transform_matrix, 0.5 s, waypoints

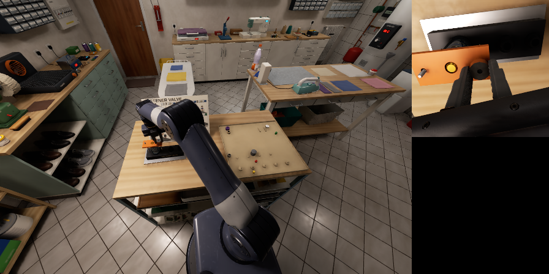R 559 338 146, -2 0 -100, 18 -98 0, 25. Base. Head -8 49. Camera 17 143 754, 65 -10 -75, -15 -99 0
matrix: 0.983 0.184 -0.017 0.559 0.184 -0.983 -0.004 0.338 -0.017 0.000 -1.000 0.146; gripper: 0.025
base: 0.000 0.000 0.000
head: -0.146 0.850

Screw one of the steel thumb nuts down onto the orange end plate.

matrix: 0.578 -0.816 -0.008 0.563 -0.816 -0.578 -0.001 0.338 -0.003 0.007 -1.000 0.146; gripper: 0.014
head: -0.148 0.850
